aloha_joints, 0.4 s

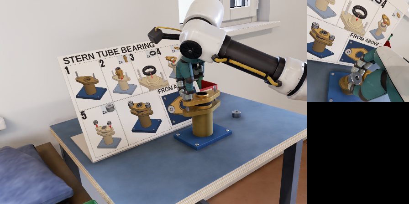R joints 8 2 107 -33 -99 59, 412 -338 147, 0 0 -100, 35 -94 0, 20, tips 16 28 124, 24 62 125, 7 63 125, -10 43 56, -22 42 51. Torso joints 457. Base. Camera 340 350 383, 22 -91 -34, -98 -20 -9
[0.148, 0.041, 1.871, -0.570, -1.728, 1.034, 0.20, 0.016, 0.028, 0.124, 0.024, 0.062, 0.125, 0.007, 0.063, 0.125, -0.010, 0.043, 0.056, -0.022, 0.042, 0.051, 0.457, 0.000, 0.000, 0.000]

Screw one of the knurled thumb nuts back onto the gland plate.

[0.233, 0.009, 1.742, -0.673, -1.859, 1.285, 0.05, 0.018, 0.044, 0.120, 0.022, 0.054, 0.122, 0.006, 0.057, 0.122, -0.010, 0.043, 0.056, -0.021, 0.041, 0.051, 0.457, 0.000, 0.000, 0.000]
